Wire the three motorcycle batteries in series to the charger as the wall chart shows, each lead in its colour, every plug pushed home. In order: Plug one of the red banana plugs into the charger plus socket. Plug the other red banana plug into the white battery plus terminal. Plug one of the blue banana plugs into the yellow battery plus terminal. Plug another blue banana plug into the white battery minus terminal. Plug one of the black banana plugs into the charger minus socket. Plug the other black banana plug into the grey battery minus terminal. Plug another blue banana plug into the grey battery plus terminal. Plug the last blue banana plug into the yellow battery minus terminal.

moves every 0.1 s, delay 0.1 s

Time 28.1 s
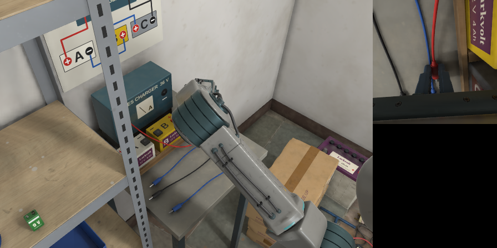C546 R512728447502600499436502576012e507623370

R500490500
R501488500
R501487500
R501487500
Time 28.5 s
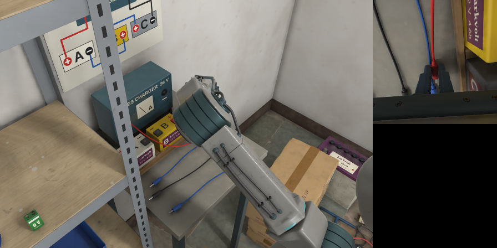C546 R512724447502600499436502576012e508620369

R500489500
R500492500
hold
hold
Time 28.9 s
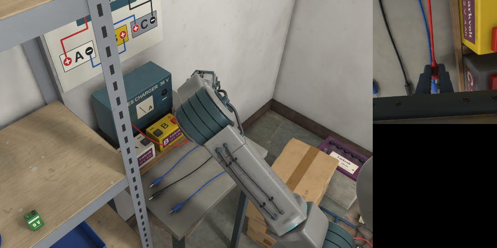C546 R512720447502600499436502576012e509619368

hold
R498498498499501502500
R496495496498502505500
R494492493497504508500
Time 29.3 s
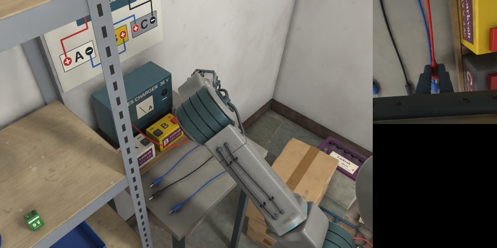C546 R511719446499600498437501577012e510618368

R493490490496505511500
R492488489495505512500
R490486489494505513500
R489486489494505513500e514488500
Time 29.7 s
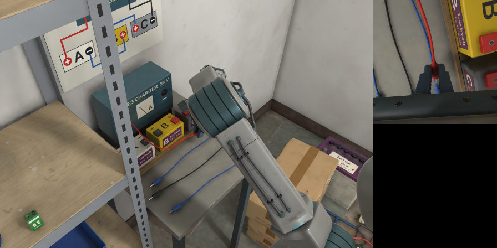C546 R507714442481598492443496582012e516612368

R490486488495506514500
R491486487495506514500
R491486488495506513500
R489487488494505513500
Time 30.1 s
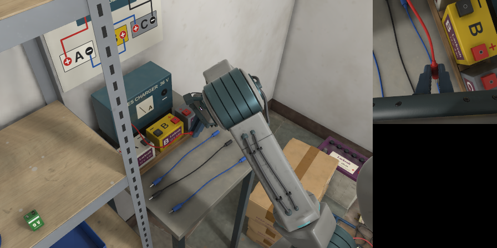C546 R503708437461591488452491587012e523606367

R488488487494505513500
R486489487495506513500
R484490486495506513500
R483491485495506514500
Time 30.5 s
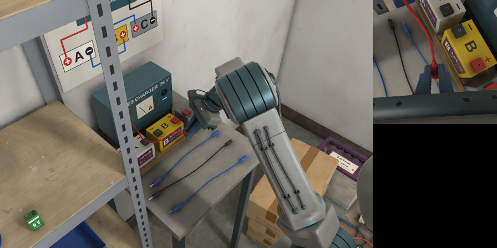C546 R497703432445582486460489591012e527603367

R483493485494506514500e505497498
R482493486494506513500
R480493486495505513500
R482492486495505513500
